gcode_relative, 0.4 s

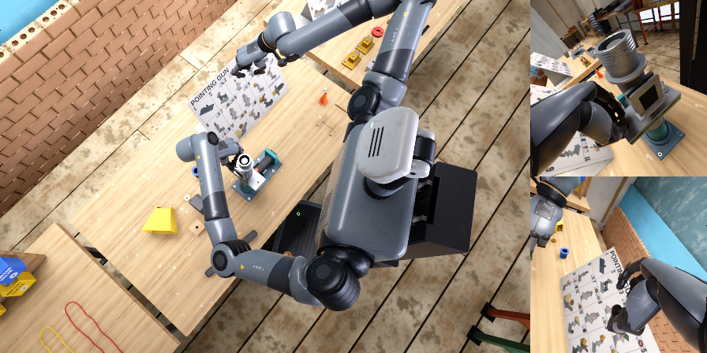R 469 -369 335, 1 0 -100, 94 34 1, 16, tips 17 24 108, 26 68 109, 6 44 75, -13 40 66. L 451 -96 189, -13 8 -99, 61 79 -1, 15, tips 16 -33 123, 25 -65 124, 6 -62 124, -14 -43 56. Base. Camera 229 252 1302, 8 -28 -96, -96 -28 0

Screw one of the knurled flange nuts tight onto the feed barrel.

T1 G91 G1 X0.0 Y0.0 Z0.0 A0.0 B0.0 C0.0 S15.5
T2 G91 G1 X-0.5 Y-0.2 Z-1.4 A1.0 B0.3 C-23.5 S0.5
T2 M100 (thumb) 0.1 11.1 3.2
T2 M100 (index) 0.0 -4.7 1.8
T2 M100 (middle) 0.0 -6.3 2.3
